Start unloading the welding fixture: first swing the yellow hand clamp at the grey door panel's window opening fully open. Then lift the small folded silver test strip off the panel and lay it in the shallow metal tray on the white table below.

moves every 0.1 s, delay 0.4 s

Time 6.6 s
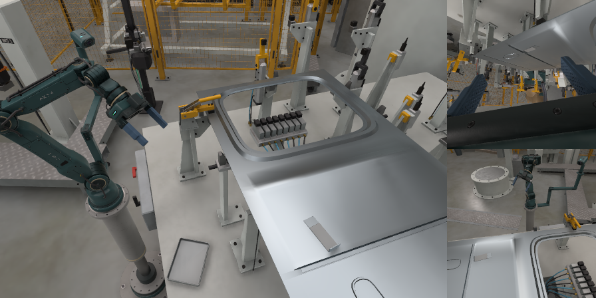C543 R448625404567564463529523593110

hold
R502500502498498501500
R504501505496494502500
R507502510491487504500
R510504515487481507500
R513505520483476508500
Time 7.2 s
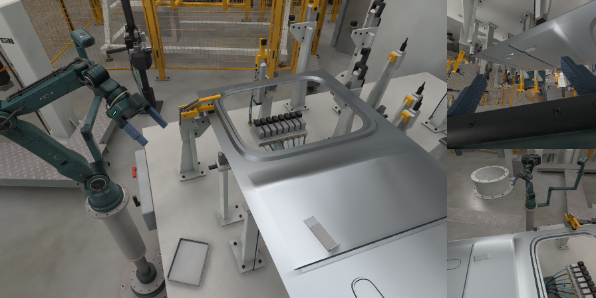C543 R448625404567564463528524593110

R514505522481474509500
R513506524480472508500
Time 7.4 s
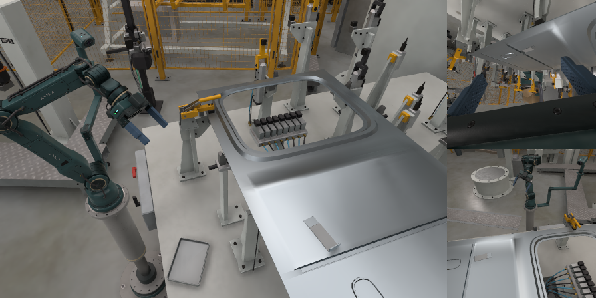C543 R449625406568564464524527593110

R513507525480472508500
R511507525480472507500
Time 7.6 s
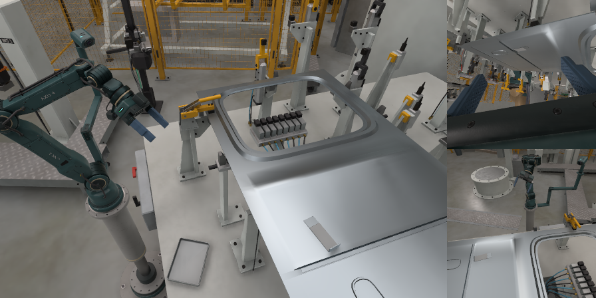C543 R451626409569564467509537592110

R511508526480471507500
R509508526480471507500
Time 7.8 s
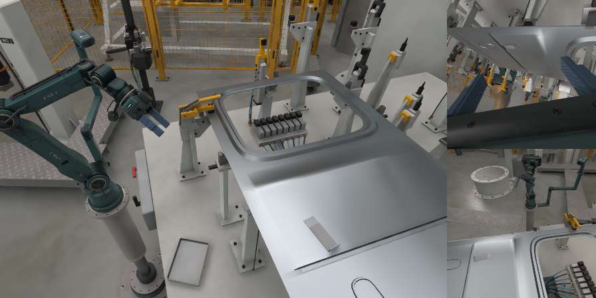C543 R453627413571564471490549587110

R508509526480471506500
R507509526480471505500
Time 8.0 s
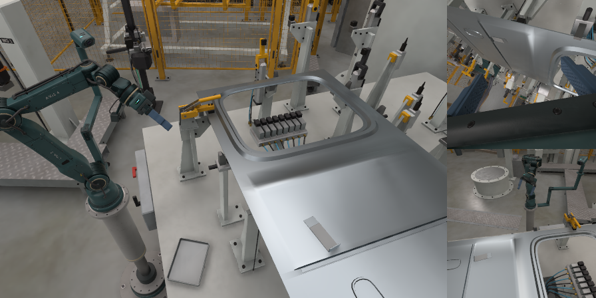C543 R456629418572565476472559576110

R506510527480471505500
R505510527480470504500
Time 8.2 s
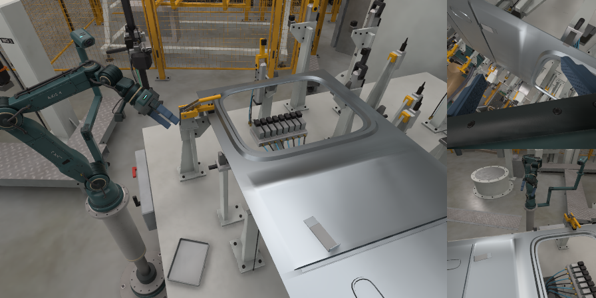C543 R458630423573565482456567560110

R504510527480470504500
R503510527480470503500
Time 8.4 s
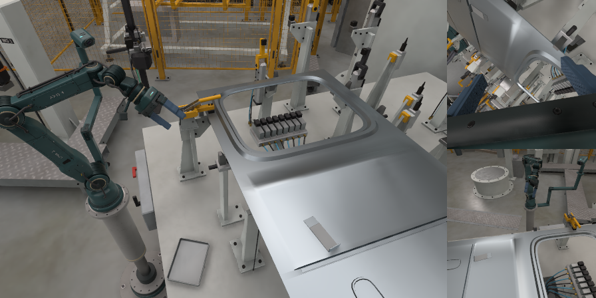C543 R459632428574566487443571541110

R502511528481470503500
R500511527482470502500
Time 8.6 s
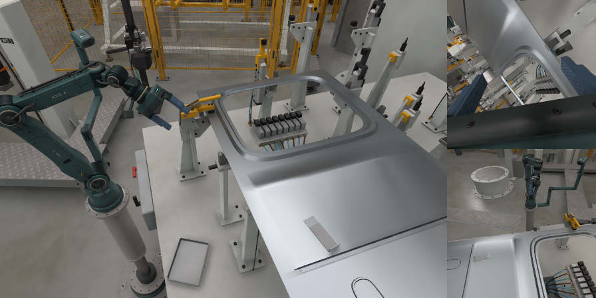C543 R460633432574567491436573525110

R499512526482470501500
R497512527481469500500
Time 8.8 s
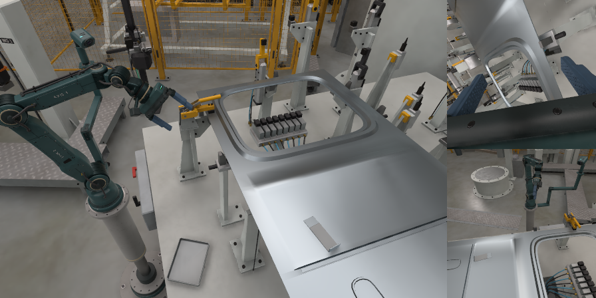C543 R462636438573569498431573495110

R496512527482469500500
R495512527482469500500
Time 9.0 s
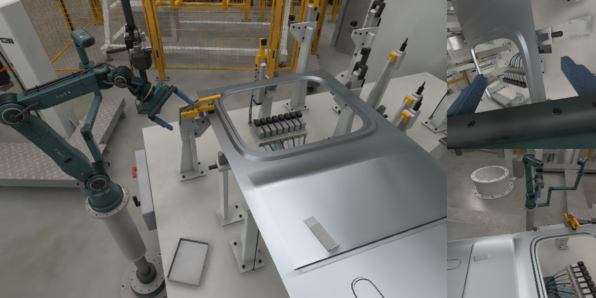C543 R462638444571570503433569473110

R494512526483469499500
R493512526484468498500
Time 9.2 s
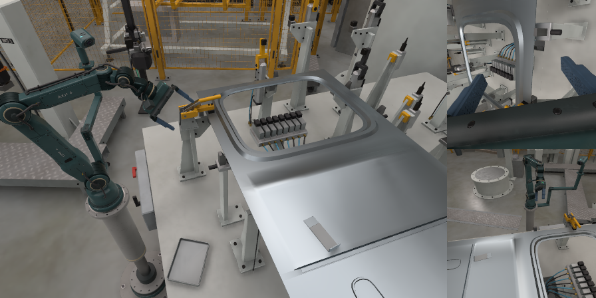C543 R462640449570571509441564451110

R492512526484468498500
R490512525485468497500
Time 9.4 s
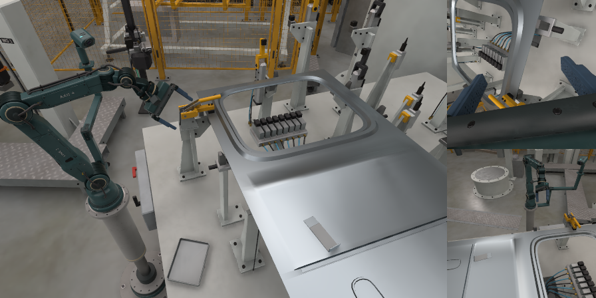C543 R461643454567573514453557433110

R489512525485468497500
R488512524486468496500
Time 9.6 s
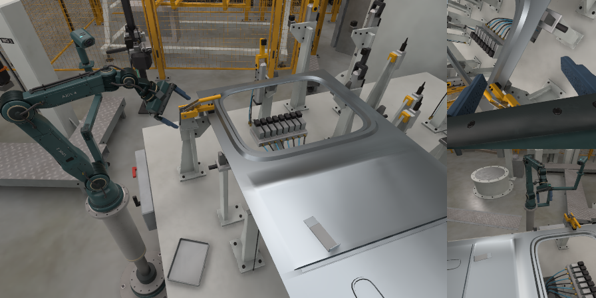C543 R460645459564574519469548418110

R487512524486467496500
R485512523487467495500
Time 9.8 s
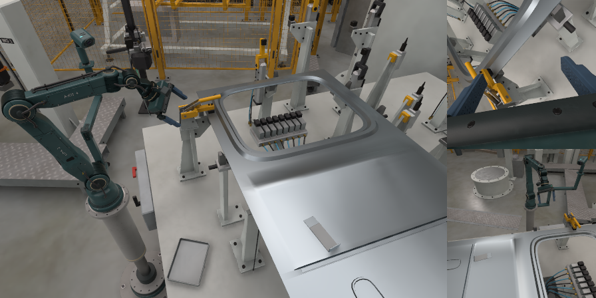C543 R458647464561576525488539409110

R484512522488467494500
R484511521489468494500
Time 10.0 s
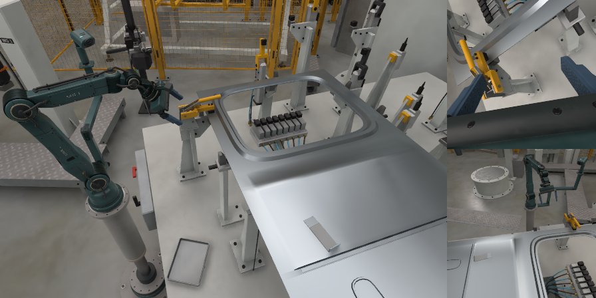C543 R456650469557577530509530405110

R484510519490469494500
R486509516492474495500
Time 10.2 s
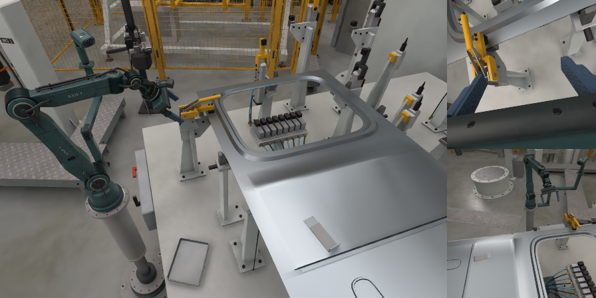C543 R453652473552578535531521407110

R489507511495480496500
R493504506497489498500
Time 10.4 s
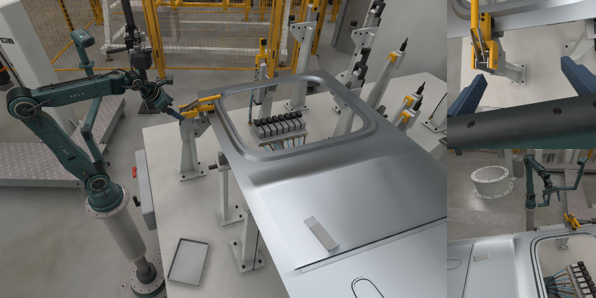C543 R450654477547579539551512415110

R497501503
R499500501500499500500
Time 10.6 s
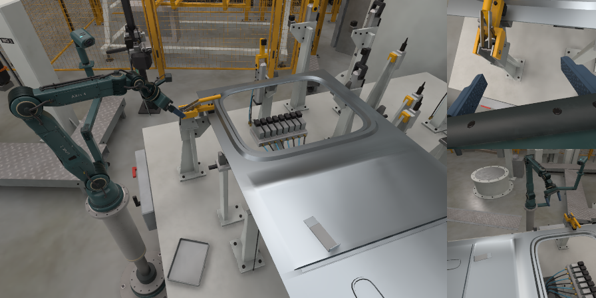C543 R447656481542580543568504426110

hold
hold
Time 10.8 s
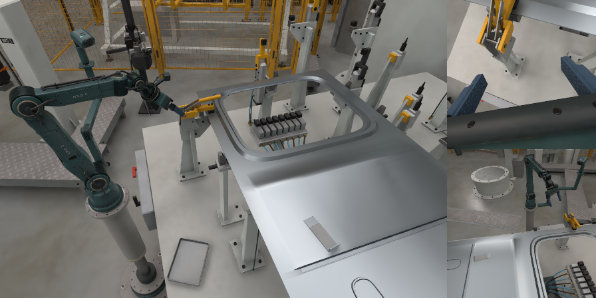C543 R445657483538581545576500435110

R505500504501501503497
R510501508503502505500
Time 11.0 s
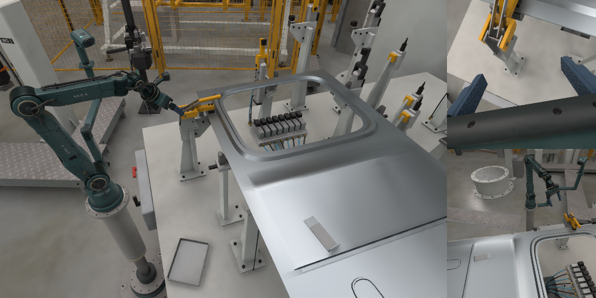C543 R445658484538581545577499436110

R519504515506504510500
R526505520508506513500
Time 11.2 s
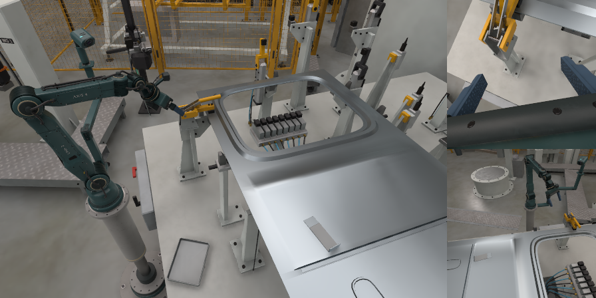C543 R445658483538581545577500437110

R532506524509507516500
R534505526510508517500
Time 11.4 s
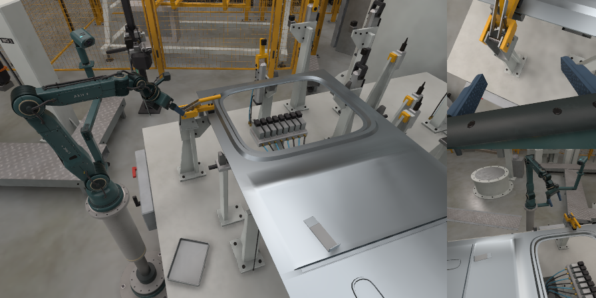C543 R446657484536581546577502436110

R535505526511508517500
R535505527511508517497
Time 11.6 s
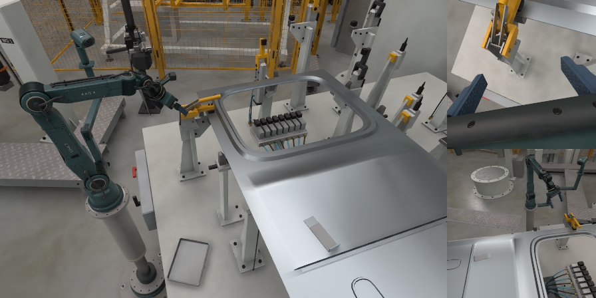C543 R450658487532581548575510434110

R535505527511508517500
R535505527511507517497
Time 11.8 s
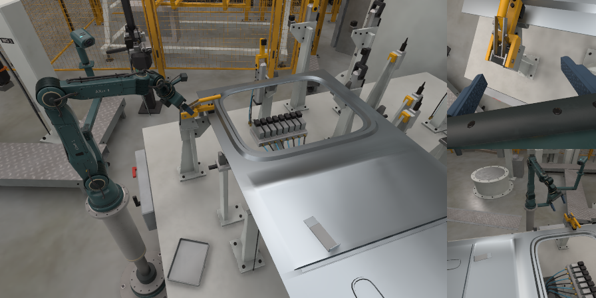C543 R456659492526582552570522431108

R536505528512507517500
R536505528512508518497
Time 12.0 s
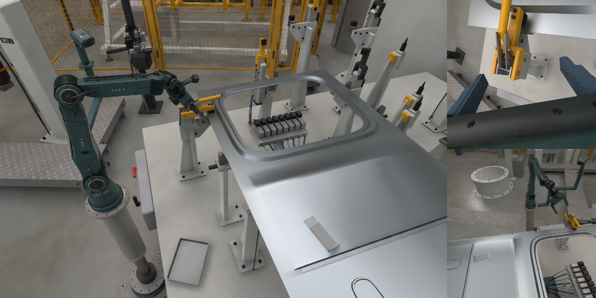C543 R463660497519580557562534430104

R535506530511508518500
R534508531510508517497
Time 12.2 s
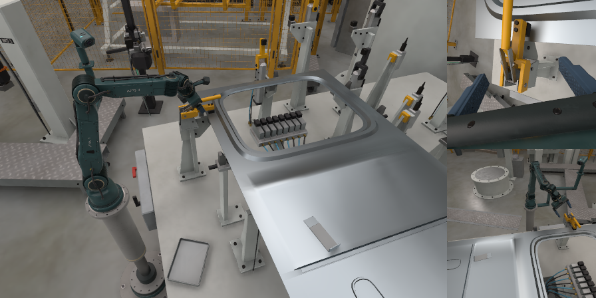C543 R470661502513578561554546430101

R531515536510507515500
R525521539508506513497
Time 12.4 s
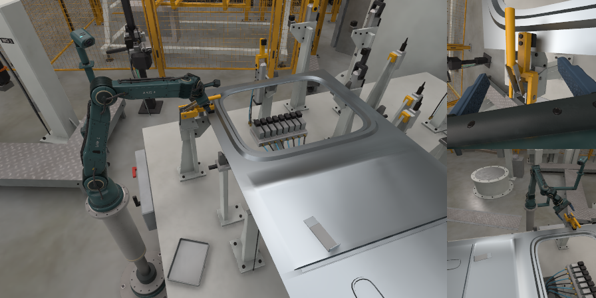C543 R477662507508574567545557431098

R515525538505503508500
R506523531503501503497
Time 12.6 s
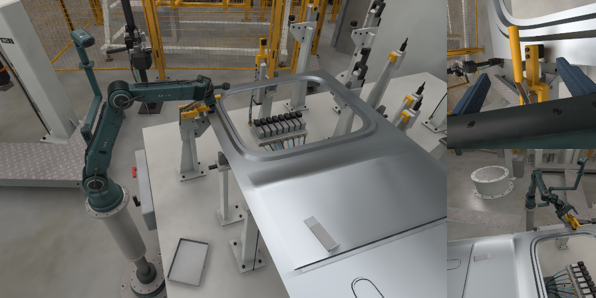C543 R483663513503570571534567433095

R500519522
R499514516500501499497
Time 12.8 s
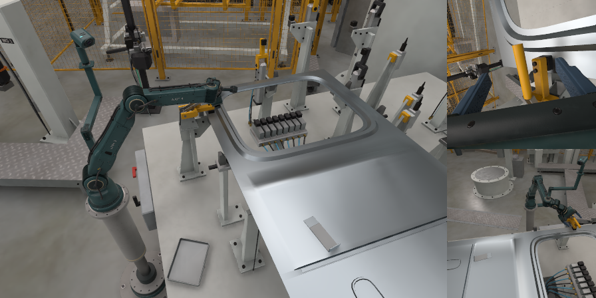C543 R489666520499566576524574436092

R500508509
R500503504500500500497
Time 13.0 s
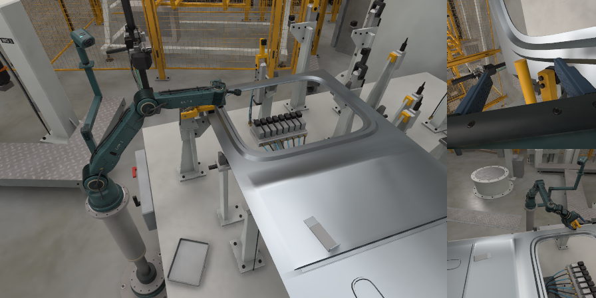C543 R492671527497563577519576438089

R500500500
R500499500500500500497
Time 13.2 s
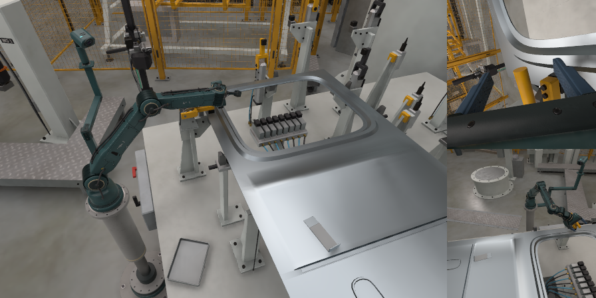C543 R492675531497563578519577439086

R500499500
R500500500500500500497
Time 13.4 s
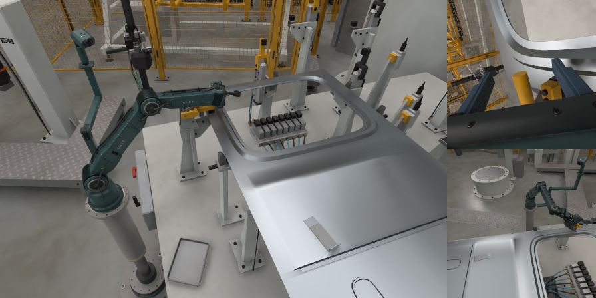C543 R492676532498563577519576438083

hold
R500500500500500500497
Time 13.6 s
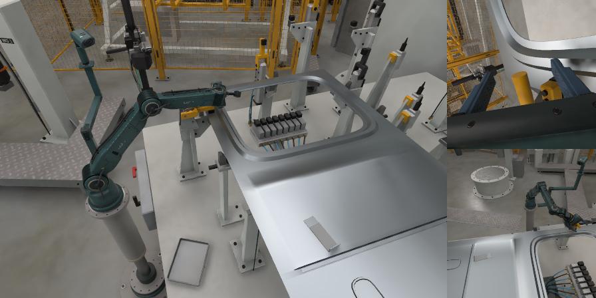C543 R492676533498563578519577438080

hold
R499500500500500500497
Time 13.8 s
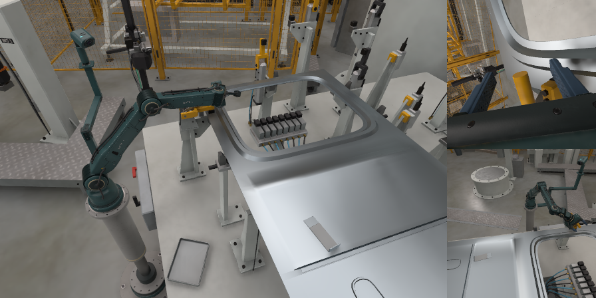C543 R492676533498563577519576438077

R500500500
R500500500500500500497
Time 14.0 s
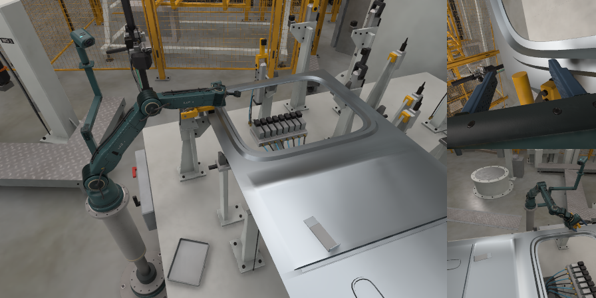C543 R492676532498563578519576438074

hold
R500500500500500500497
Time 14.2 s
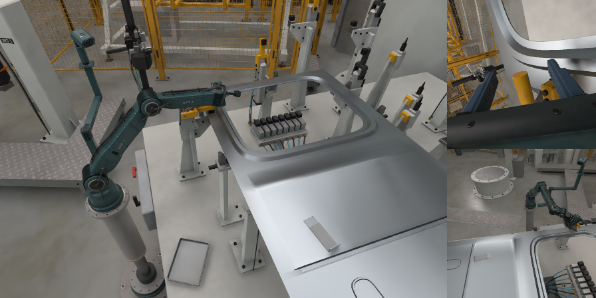C543 R492676533498563578519576438071

hold
R500500500500500500497
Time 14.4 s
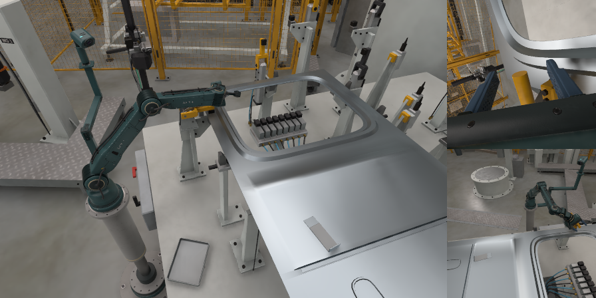C543 R492676533498563578519576438068

hold
R500500500500500500497
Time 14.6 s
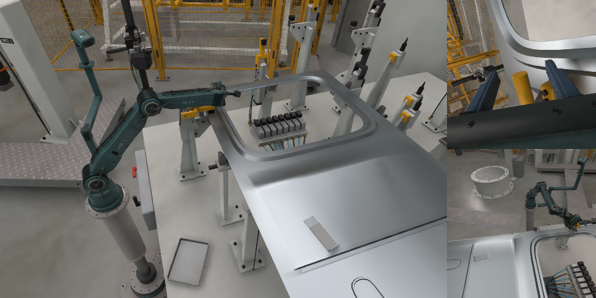C543 R492676533498563578519576438065

hold
R500500500500500500497
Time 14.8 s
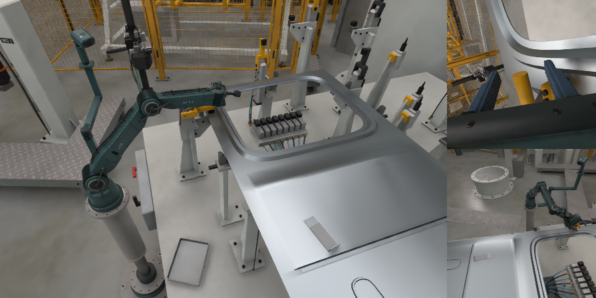C543 R492676533498563578519576438062

hold
R500500500500500500497
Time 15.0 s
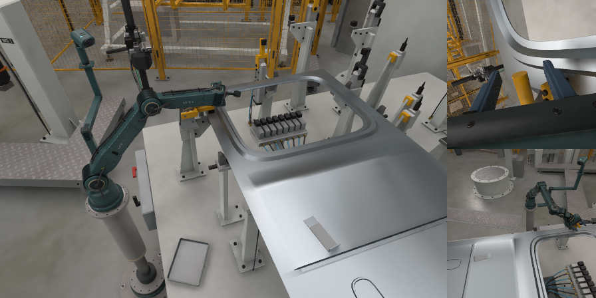C543 R492676533498563578519576438059

hold
R500500500500500500497
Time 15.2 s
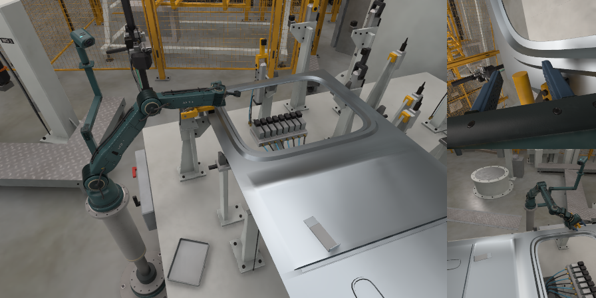C543 R492676533498563578519576438056

hold
R500500500500500500497
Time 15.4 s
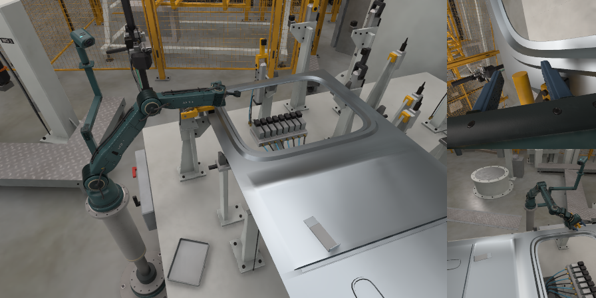C543 R492676533498563578519576438053

hold
R500500500500500500497
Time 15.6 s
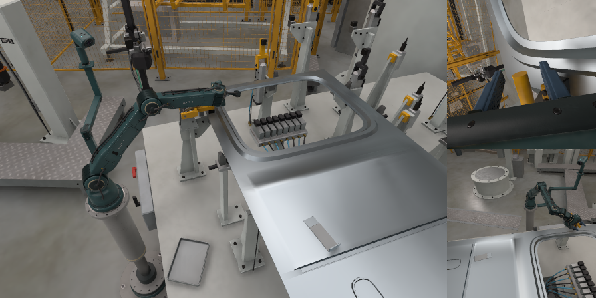C543 R492676533498563578519576438050

hold
R500500500500500500497
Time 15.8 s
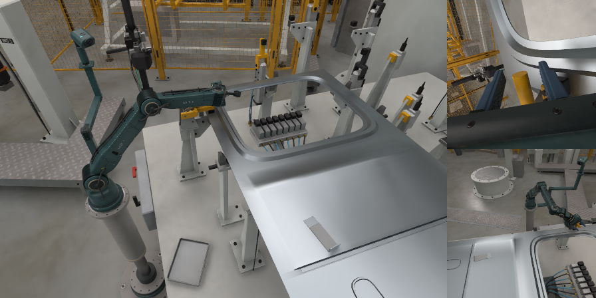C543 R492676533498563578519576438047

hold
R500500500500500500497
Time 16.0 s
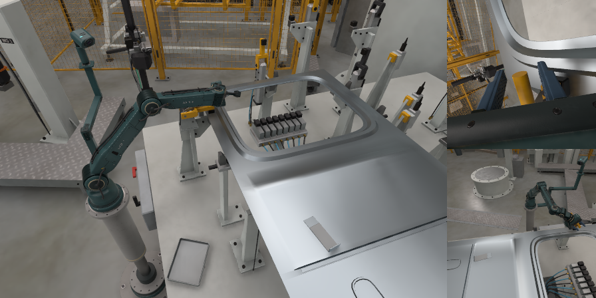C543 R492676533498563578519576438044

hold
R500500500500500500497
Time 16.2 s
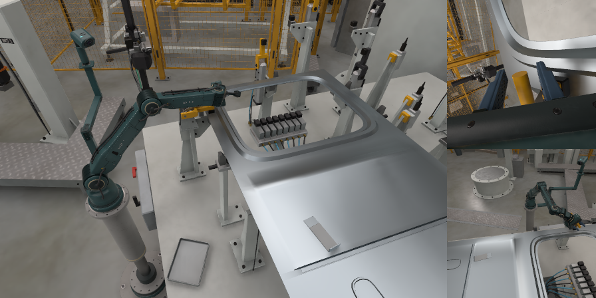C543 R492676533498563578519576438041

hold
R500500500500500500497
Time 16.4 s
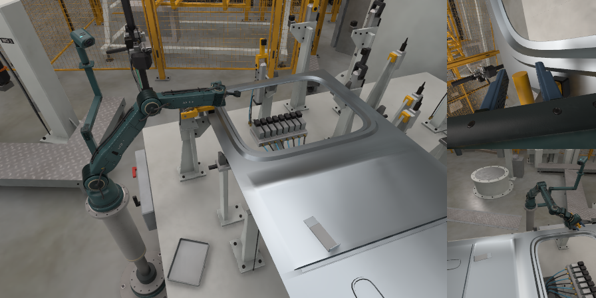C543 R492676533498563578519576438038

hold
R500500500500500500497
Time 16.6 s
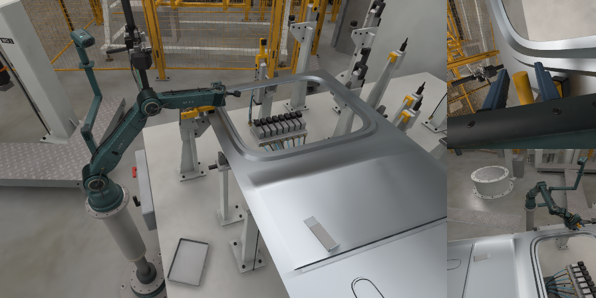C543 R492676533498563578519576438035

hold
R500500500500500500497
